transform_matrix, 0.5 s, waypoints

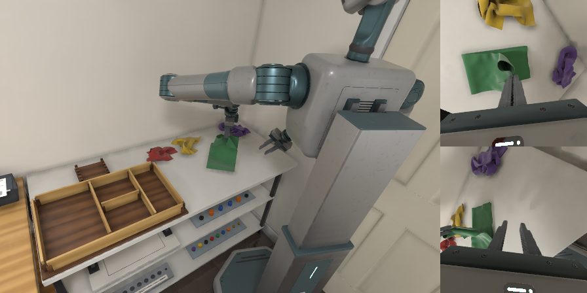R 494 -28 79, 47 33 -82, -43 -72 -54, 34. L 566 191 138, 26 -7 -96, 93 -26 27, 3. Base. Camera -566 563 855, 79 -24 -56, -21 -97 12
right matrix: 0.767 -0.434 0.472 0.494 -0.609 -0.722 0.328 -0.028 0.199 -0.539 -0.818 0.079; gripper: 0.034
left matrix: 0.271 0.926 0.262 0.566 0.962 -0.263 -0.067 0.191 0.007 0.270 -0.963 0.138; gripper: 0.003
base: 0.000 0.000 0.000

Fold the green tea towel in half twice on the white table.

right matrix: 0.768 -0.432 0.473 0.494 -0.609 -0.721 0.330 -0.028 0.198 -0.542 -0.817 0.080
left matrix: 0.267 0.964 -0.002 0.610 0.964 -0.267 0.006 0.179 0.005 -0.004 -1.000 0.108; gripper: 0.000
